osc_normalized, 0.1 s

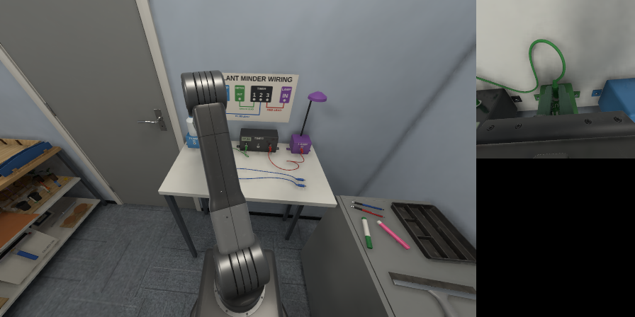R 701 125 929, 35 -2 -94, 6 100 0, 9. Base. Head 1 41. Camera -84 3 1505, 76 1 -65, 2 -100 0

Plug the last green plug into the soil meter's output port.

[0.011, -0.007, -0.005, 0.000, 0.000, 0.000, 0.99, 0.000, 0.000, 0.000, 0.000, 0.000]
